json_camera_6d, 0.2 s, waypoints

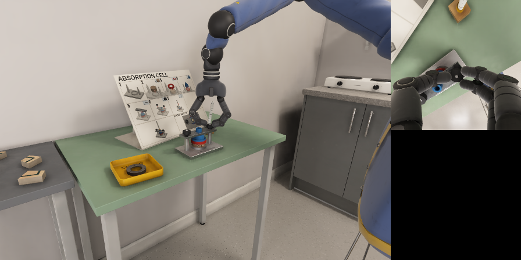R 55 -17 887, -1 94 33, 100 2 -2, 17, tips 0 -21 158, 15 19 160, -15 19 161. Base. Camera 359, 1 -94 -33
{"arm": {"position": [0.055, -0.017, 0.887], "rotation": [0.021, -0.330, 0.944, 1.000, 0.020, -0.016], "gripper": 0.017, "thumb": [0.000, -0.021, 0.158], "index": [0.015, 0.019, 0.160], "middle": [-0.015, 0.019, 0.161]}, "base": [0.000, 0.000, 0.000]}

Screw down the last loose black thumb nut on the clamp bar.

{"arm": {"position": [0.055, -0.017, 0.888], "rotation": [0.749, -0.208, 0.629, 0.662, 0.253, -0.705], "gripper": 0.003, "thumb": [0.000, -0.006, 0.149], "index": [0.015, 0.004, 0.152], "middle": [-0.015, 0.003, 0.152]}, "base": [0.000, 0.000, 0.000]}
